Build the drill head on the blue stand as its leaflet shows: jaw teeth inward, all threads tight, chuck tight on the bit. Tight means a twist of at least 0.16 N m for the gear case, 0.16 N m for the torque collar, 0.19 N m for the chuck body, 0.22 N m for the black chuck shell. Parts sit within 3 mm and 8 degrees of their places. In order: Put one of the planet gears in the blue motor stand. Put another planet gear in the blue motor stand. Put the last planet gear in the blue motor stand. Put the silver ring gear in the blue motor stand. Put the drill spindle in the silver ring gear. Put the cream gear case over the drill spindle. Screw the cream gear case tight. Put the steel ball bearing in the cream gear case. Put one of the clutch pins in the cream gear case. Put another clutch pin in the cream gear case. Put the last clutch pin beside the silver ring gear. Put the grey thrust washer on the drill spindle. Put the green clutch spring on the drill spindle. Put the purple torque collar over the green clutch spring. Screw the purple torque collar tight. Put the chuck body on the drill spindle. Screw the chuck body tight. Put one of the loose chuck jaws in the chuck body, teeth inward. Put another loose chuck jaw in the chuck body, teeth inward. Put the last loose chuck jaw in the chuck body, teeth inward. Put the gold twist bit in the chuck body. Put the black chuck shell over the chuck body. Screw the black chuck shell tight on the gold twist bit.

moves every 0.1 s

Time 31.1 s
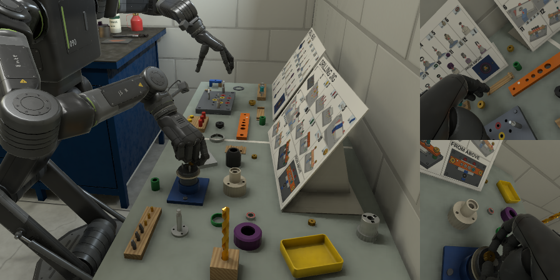C527 R486616443503600493578493438007t517531607i518561608m506545563r490543556l478542551e418566397 L501592569500600500401500515096t515512623i521394624m504394625r487393622l472396602e439542643

Rt500498499m500499506r500500504l501498505
Rm500500507r500499505l500499504
Ri500501501m500500506r500497505l501498504
R501496502m500500505r500497504l501499504
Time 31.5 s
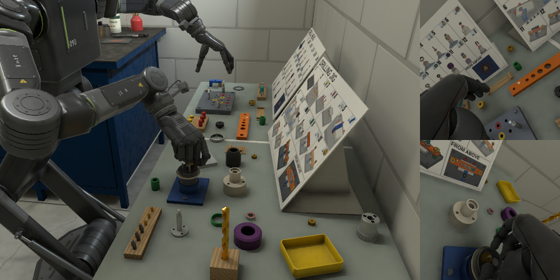C527 R486616443504600493578493438011t517528606i517566607m506544570r490542561l478540555e418566397 L501592569500600500401500515096t515512623i521394624m504394625r487393622l472396602e439542643

R507485507500498500500m500500504r500498503l501499504
R516478515501495500500r500500502
R531484528501490501500r500500502
R543496540502486501500
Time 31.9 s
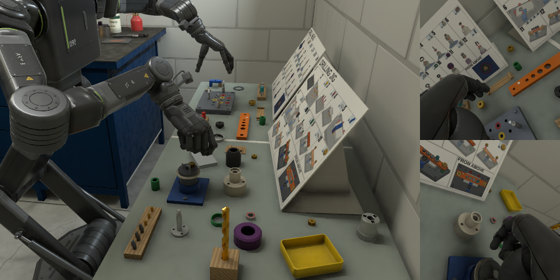C527 R492611448504600494582494443011t517528606i518566608m506544574r490540565l479539559e424565400 L501592569500600500401500515096t515512623i521394624m504394625r487393622l472396602e439542643

R550505546502483502500l500500501e538503533
R552507547502482501500e537501535
R552509547502481501500r500501501e535499537
R550511547502481501500
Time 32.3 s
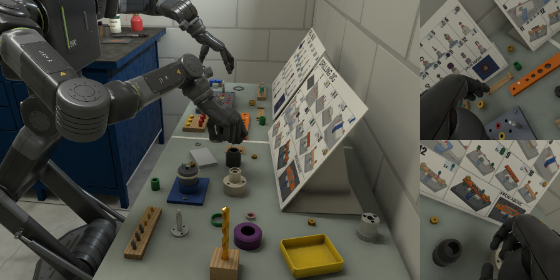C527 R511613466502600497593497463011t517528606i518566608m506544574r490540566l479539560e438566413 L502592569500600500401500515096t515512623i521394624m504394625r487393622l472396602e439542643

R548516545502482501500
R544520540502484501500
R532526529502488500500
R518525517501492499500
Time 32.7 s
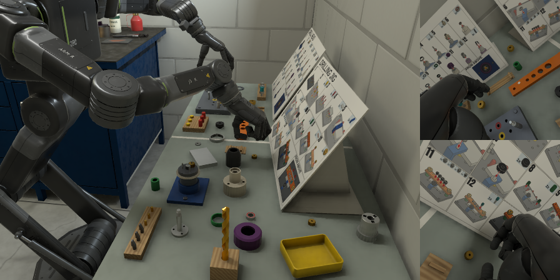C527 R528621482499600499599501484011t517528606i518566608m506544574r490541566l479539560e448567429 L502592569500600500401500515096t515512623i521394624m504394625r487393622l472396602e439542643

R506517506
hold
hold
hold
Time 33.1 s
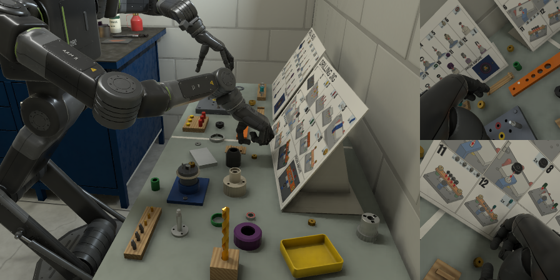C527 R530625484500600500599500487011t517528606i518566608m506544574r490541566l479539560e448569432 L501592569500600500401500515096t515512623i521394624m504394625r487393622l472396602e439542643

R500512497t500499500i500501499
R500524496t500498500
R500529496i500501500e497509506
R499523498501500500500
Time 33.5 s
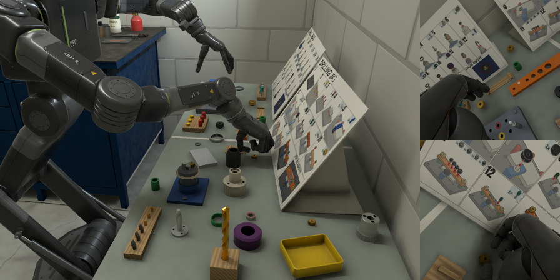C527 R531633483500600500599500487013t517527606i518567607m506544574r490541566l479539560e447572433 L502592569500600500401500515096t515512623i521394624m504394625r487393622l472396602e439542643

R499513498
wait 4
Ri499500500
hold
hold
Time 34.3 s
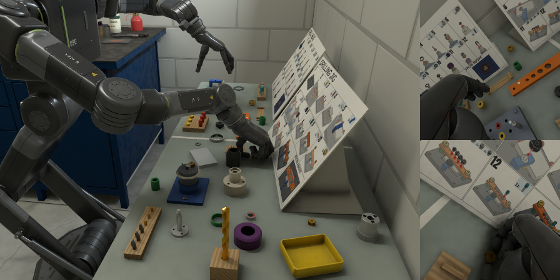C527 R530636482500600500599500487014t518527606i517567608m506544574r490541566l479539560e447572434 L502592569500600500401500515096t515512623i521394624m504394625r487393622l472396602e439542643

Rt500505500i500495500
hold
Ri501495500
Rt500502500i501495500
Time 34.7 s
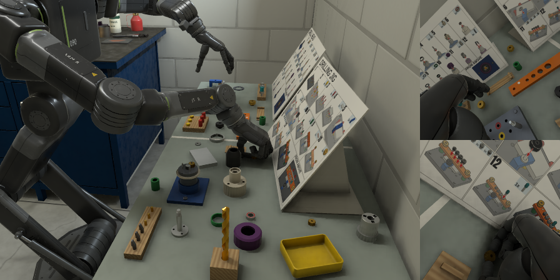C527 R530636482500600500599500487006t518531606i518562608m506544574r490541566l479539560e447572434 L502592569500600500401500515096t515512623i521394624m504394625r487393622l472396602e439542643

Ri501495500
Rt500502500i500495500
Rt500499500i499500500
Rt500501499i500499499r500500499l500500499
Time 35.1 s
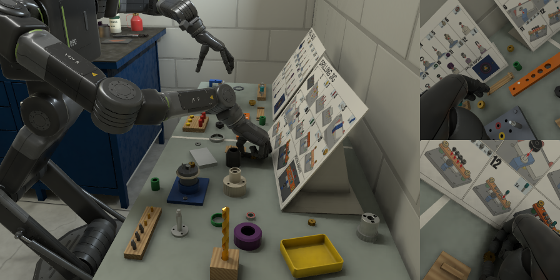C527 R530636482500600500599500487005t517531606i518559608m506544574r490541566l479539560e447572434 L502592569500600500401500515096t515512623i521394624m504394625r487393622l472396602e439542643

Rt501504498i501497498m500500497r500500497l501500498
Rt501506497i501495497l501500497
Rm500500497r500500497
Rt500505498i501494498m500500497r500500497l501500497
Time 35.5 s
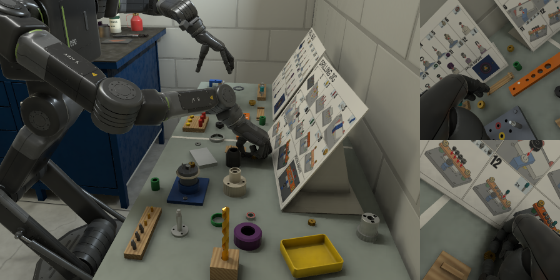C527 R530636482500600500599500487003t518533605i518558607m506544571r490540563l479539557e447572434 L502592569500600500401500515096t515512623i521394624m504394625r487393622l472396602e439542643

Rm500500497
Rm500500497r500500497l500500498
Rm500500497r500500497l500500498
R499497499
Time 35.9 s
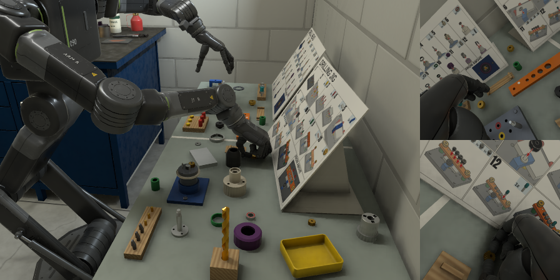C527 R530636482500600500599500487002t518534606i519558608m506544567r491540559l479539554e447572434 L502592569500600500401500515096t515512623i521394624m504394625r487393622l472396602e439542643

R499484499500499500500m500500497r499501497l500501498
R497467497500497500500
R489453488500494500500
R477451477499491499500m500501498r500501499l500501499e488478456
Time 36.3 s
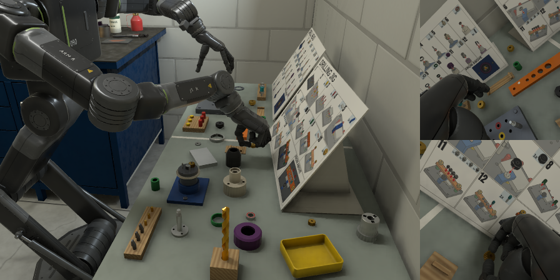C527 R528624480500600500600500492002t518534606i519558608m506544564r490541557l479540552e447569429 L502592569500600500401500515096t515512623i521394624m504394625r487393622l472396602e439542643

R465459464499488499500e476478444
R457470457499485500500
R452479451500484500500t500504498i501493496r500501499l500501499
R451484450500483500500
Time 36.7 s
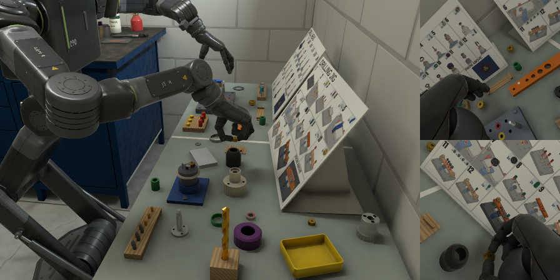C527 R512612464502600499599498511003t518534606i518558608m506545563r490542556l478541551e435561407 L502592569500600500401500515096t515512623i521394624m504394625r487393622l472396602e439542643

R450488450500484499500
R451489450500484499500
R451491451500485500500
R454494453500487500500
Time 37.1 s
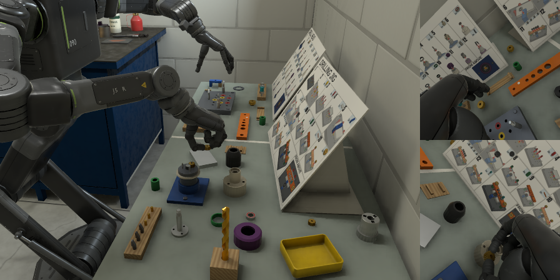C527 R494609445504600499595497531003t518534606i518558608m506545563r490542556l478542551e412554389 L501592569500600500401500515096t515512623i521394624m504394625r487393622l472396602e439542643

R464505464500490500500
R476513476501494500500
R488513488
R496506495500499501500
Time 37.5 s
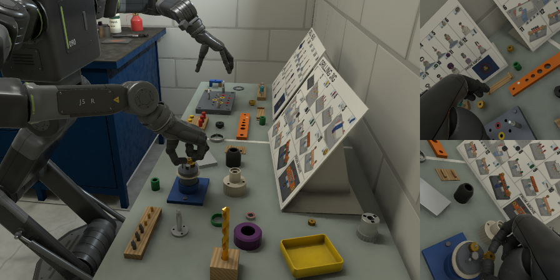C527 R486612437504600500592496538003t518534606i518558608m506545563r490542556l478542551e398549384 L501592569500600500401500515096t515512623i521394624m504394625r487393622l472396602e439542643

hold
hold
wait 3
R500499501
hold
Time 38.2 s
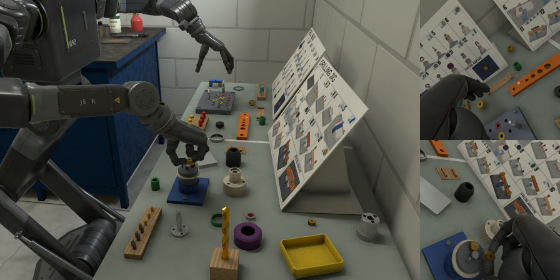C527 R486612437504600499592497538003t518534606i518558608m506545563r490542556l478542551e399549384 L501592569500600500401500515096t515512623i521394624m504394625r487393622l472396602e439542643

hold
hold
R500500500
R500502500
R500504500
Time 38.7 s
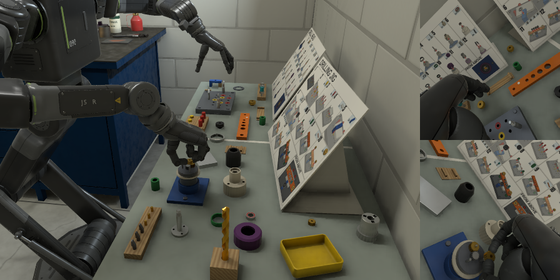C527 R486613437504600499592497538003t518534606i518558608m506545563r490542556l478542551e399549384 L501592569500600500401500515096t515512623i521394624m504394625r487393622l472396602e439542643

R499505500
R499504500501500499500
R499503500
R500502500
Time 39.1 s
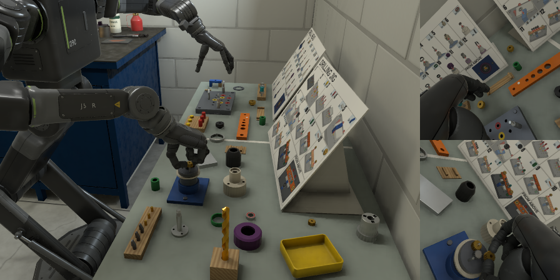C527 R486615437505600500592496538003t518534606i518558608m506545563r490542556l478542551e398550384 L501592569500600500401500515096t515512623i521394624m504394625r487393622l472396602e439542643

R500501500
R500501500
R499502500
R499503500
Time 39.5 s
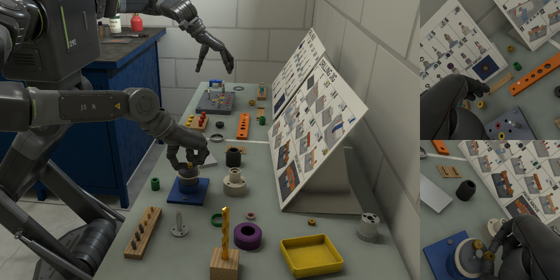C527 R486616437505600500592496538003t518534606i518558608m506545563r490542556l478542551e399550384 L501592569500600500401500515096t515512623i521394624m504394625r487393622l472396602e439542643

R500504500e503497500
R500504500e503500501
R500504500e502501501
R499504500e501502501
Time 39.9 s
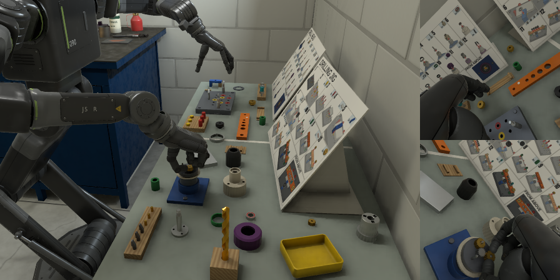C527 R486617437505600500592496538003t518534606i518558608m506545563r490542556l478542551e399550384 L501592569500600500401500515096t515512623i521394624m504394625r487393622l472396602e439542643

hold
hold
hold
Rt499503499i501494497
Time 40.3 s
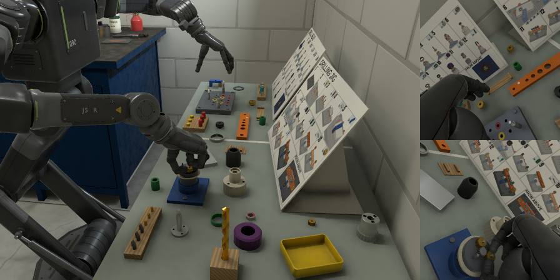C527 R486618437505600500592496538003t518534606i518558608m506545563r490542556l478542551e399550384 L501592569500600500401500515096t515512623i521394624m504394625r487393622l472396602e439542643

Rt500501500i501498499
Rt500499500i500501500
Rt501499500
Rt500498501i499502500
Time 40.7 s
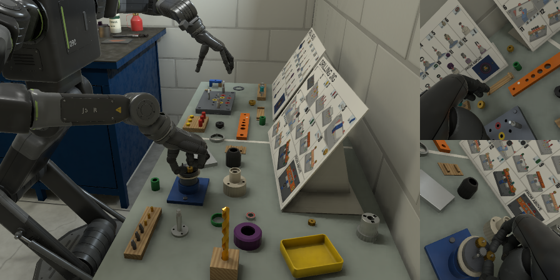C527 R486618437505600500592496538005t518532606i518560608m506545563r490542556l478542551e399550384 L501592569500600500401500515096t515512623i521394624m504394625r487393622l472396602e439542643

Rt500497501i499502500
Rt499494500i499506499m500499502r500499501l500499501
Rt500497500m500499505r500497503
Rt500499499i500503500m500498507r500498506l501498505
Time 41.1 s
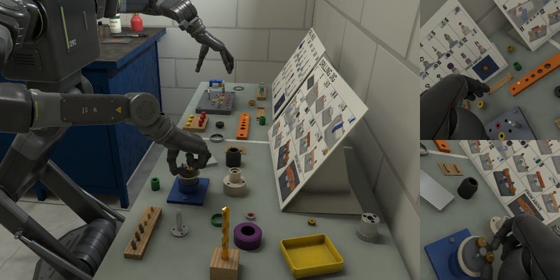C527 R486618437505600500592496538012t518528607i517565607m506544566r490540558l478541552e399550384 L501592569500600500401500515096t515512623i521394624m504394625r487393622l472396602e439542643

Rm500499507l501499504
R500497500m500500506
R502485499500501500500r500500502l500500502
R507471497500503500500m500501502r500500502
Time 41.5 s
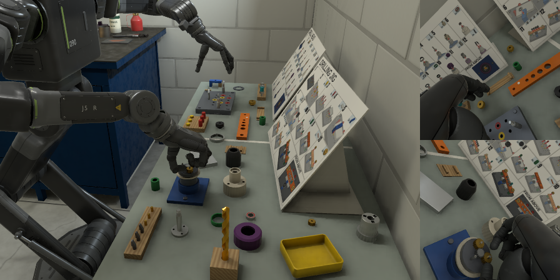C527 R486615437505600500593496538011t518528606i518565608m506543573r490540563l478539556e399550384 L501592569500600500401500515096t515512623i521394624m504394625r487393622l472396602e439542643

R522462490500506501500m500500501r500500502l500500502
R537462483500509501500r500500502
R549465477500512501500r500500502l500500502
R552469476500514501500r500500502
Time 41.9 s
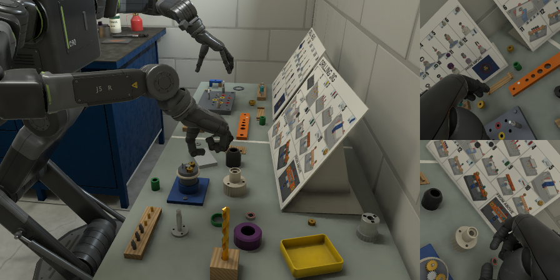C527 R500601430503600500597497526011t518528606i518565608m506543574r490540565l478539558e405548385 L501592569500600500401500515096t515512623i521394624m504394625r487393622l472396602e439542643

R553470475500516501500
R554470474500517501500l501500501e541493517
R553470474500516501500
R553470475500516501500
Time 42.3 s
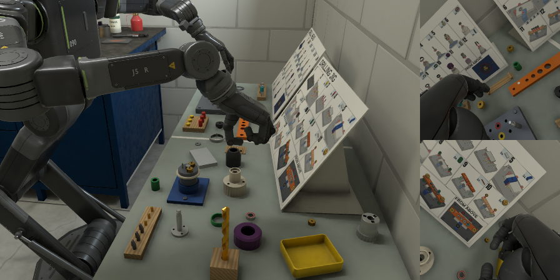C527 R521590420501600500600499505011t518528606i518565608m506543574r490540566l479539559e420546391 L502592569500600500401500515096t515512623i521394624m504394625r487393622l472396602e439542643

R553471475499515501500
R551473476499513500500
R542476479499509500500
R531482484499507499500
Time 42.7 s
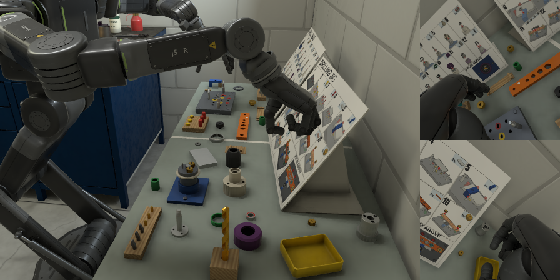C527 R539581412499600501599501489011t518528606i518565608m506543574r490540566l479539559e436542402 L502592569500600500401500515096t515512623i521394624m504394625r487393622l472396602e439542643

R517489491
hold
hold
R499499499500500500500
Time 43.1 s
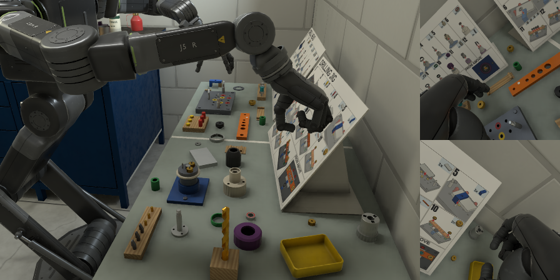C527 R542579410500600500599500487011t518528606i518565608m506543574r490540566l479539559e440540406 L501592569500600500401500515096t515512623i521394624m504394625r487393622l472396602e439542643

hold
R499499500
B504500501
B514500503
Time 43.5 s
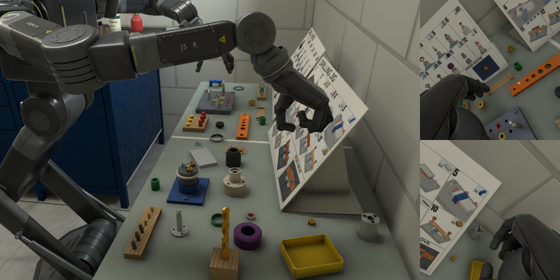C527 R543579410500600500599500487011t518528606i518565608m506543574r490540566l479539559e441540406 L502592569500600500401500515096t515512623i521394624m504394625r487393622l472396602e439542643

B526500506
B533501507
B529501506
B516500503
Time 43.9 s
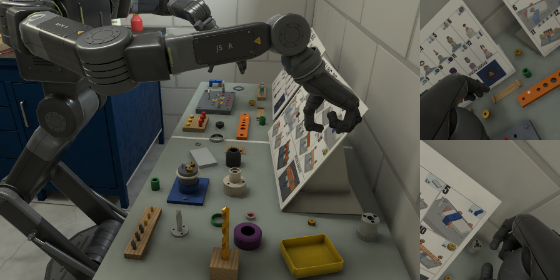C527 R558580411499600500599501489011t518528606i518565608m506543574r490540566l479539559e454540406 L515593570499600500401499513096t515512623i521394624m504394625r487393622l472396602e448542642

hold
hold
hold
hold
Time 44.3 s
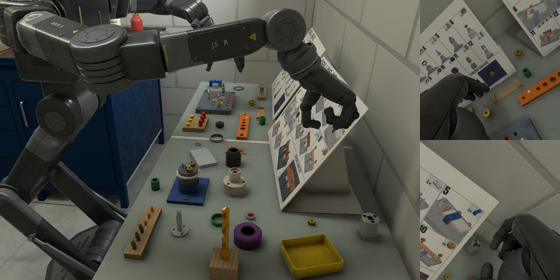C527 R555578411501600500599499489011t518528606i518565608m506543574r490540566l479539559e454540405 L511591570501600500401501513096t515512623i521394624m504394625r487393622l472396602e448542643

hold
hold
hold
hold
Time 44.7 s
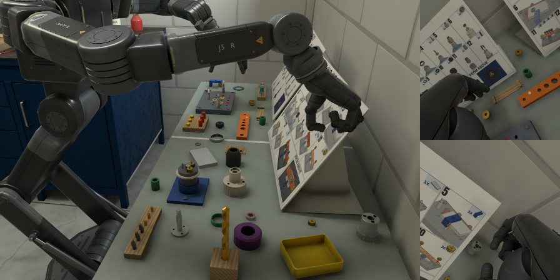C527 R557580411499600500599501489011t518528606i518565608m506543574r490540566l479539559e455540406 L513592570500600500401500513096t515512623i521394624m504394625r487393622l472396602e449542642

hold
hold
R498483498t499499500i499502500
R497468495500501500500
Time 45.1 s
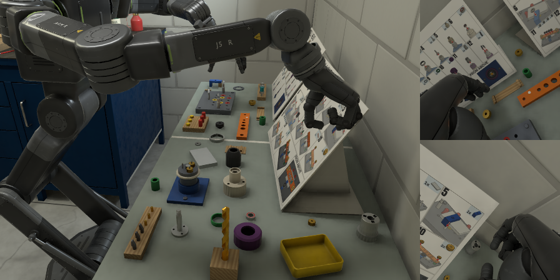C527 R556576411500600500599500488012t517528606i517566608m506543574r490540566l479539559e455539406 L513592570500600500401500513096t515512623i521394624m504394625r487393622l472396602e449542642

R494458492
R492469492500501500500t500499500
R494504494500501500500
R497541497
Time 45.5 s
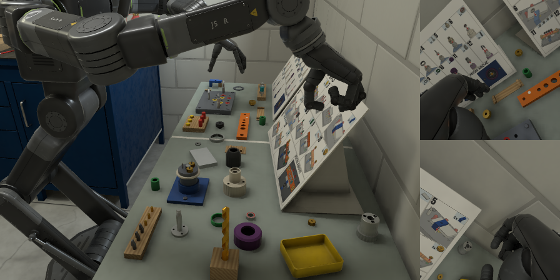C527 R554570408500600500599500487013t517527606i517567608m506543574r490540566l479539559e454535404 L513592570500600500401500513096t515512623i521394624m504394625r487393622l472396602e449542642

R499568499
R500571499e494528499
R499570500
R498569500
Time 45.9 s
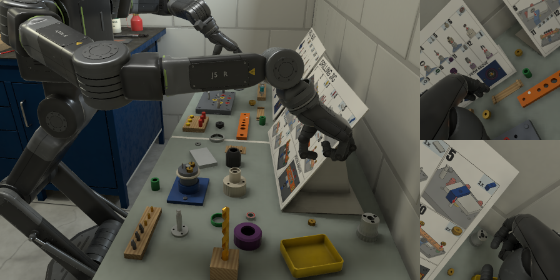C527 R555597408500600500599500487014t517527606i517567608m506543574r490540566l479539559e452546404 L513592570500600500401500513096t515512623i521394624m504394625r487393622l472396602e449542642

R498569501
R499567501
R499556500
R499543500
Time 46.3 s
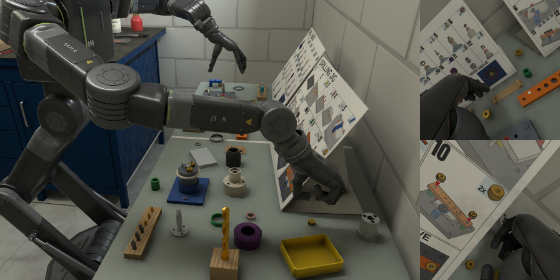C527 R555621408499600500599501487014t517527606i517567608m506543574r490540566l479539559e453558409 L513592570500600500401500513096t515512623i521394624m504394625r487393622l472396602e449542642

R499522499
R499508500
hold
hold
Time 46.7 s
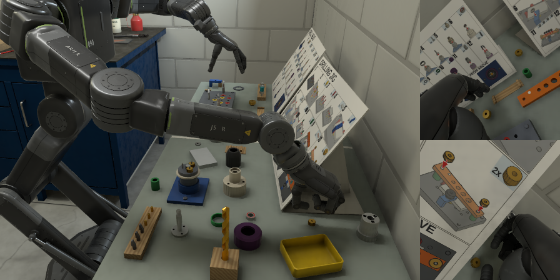C527 R555625408500600500599500487014t517527606i517567608m506543574r490540566l479539559e454560411 L513592570500600500401500513096t515512623i521394624m504394625r487393622l472396602e449542642

hold
R499508500500489500500
R498517500500479500500
R498524500500477500500
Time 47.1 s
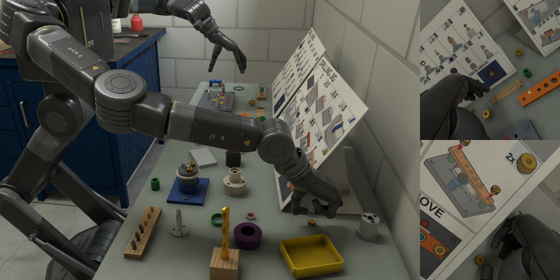C527 R554630408499600500600501504014t517527606i517567608m506543574r490540566l479539559e455562413 L513592570500600500401500513096t515512623i521394624m504394625r487393622l472396602e449542642

R499524500500484499500
R499518500500491499500
R498510500
hold
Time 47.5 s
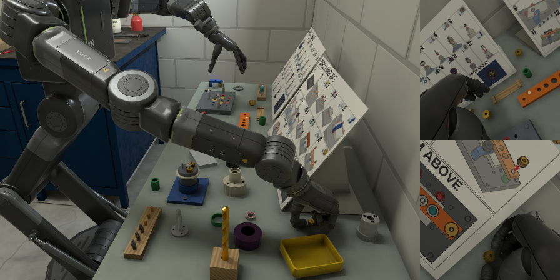C527 R554636408500600500599500515014t517527606i517567608m506543574r490540566l479539559e459565421 L513592570500600500401500513096t515512623i521394624m504394625r487393622l472396602e449542642

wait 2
R499499500
Ri500499500
hold
R498499499
hold
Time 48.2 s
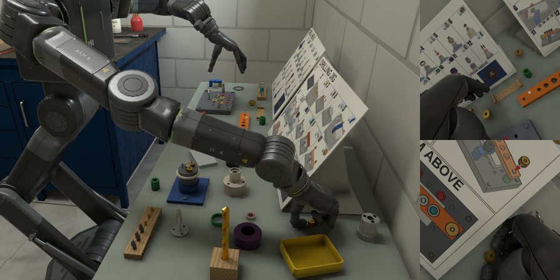C527 R554636408500600500599500515013t517527606i517567608m506543574r490540566l479539559e459565421 L513592570500600500401500513096t515512623i521394624m504394625r487393622l472396602e449542642

hold
R499499500
Rt500503500i500497500
Rt501505500i501495500
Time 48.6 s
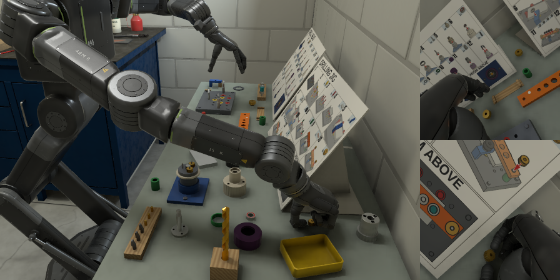C527 R554636408500600500599500515011t517528606i517565608m506543574r490540566l479539559e459565421 L513592570500600500401500513096t515512623i521394624m504394625r487393622l472396602e449542642

hold
Rt500503500i500495500
Rt500502500i500495500
Ri501495500
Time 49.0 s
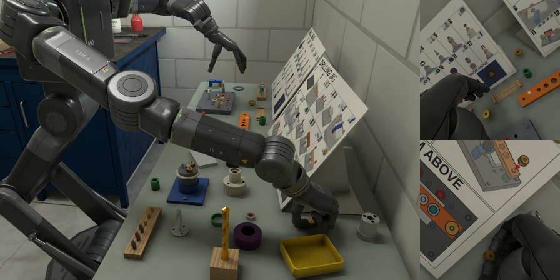C527 R554636408500600500599500515004t517532606i518560608m506543574r490540566l479539559e459565421 L513592570500600500401500513096t515512623i521394624m504394625r487393622l472396602e449542642

Rt500502500i500498500
Rt500500499i500499499
Rt500503498i500497498m500500498r500500498l500500498
Rt501505497i501495497m500500497r500500497
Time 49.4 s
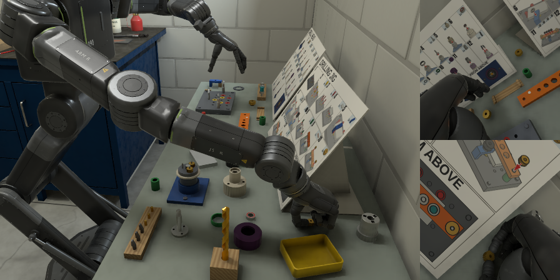C527 R554636408500600500599500515003t517533606i518558607m507543573r490540565l479539558e459565421 L513592570500600500401500513096t515512623i521394624m504394625r487393622l472396602e449542642

Rm500500497l501500497
Ri501495498m500500497r500500497
Rt500502500i501496499m500500497r500500497l501500498
Rt500501500i501497499m500500497r500500497l500500498
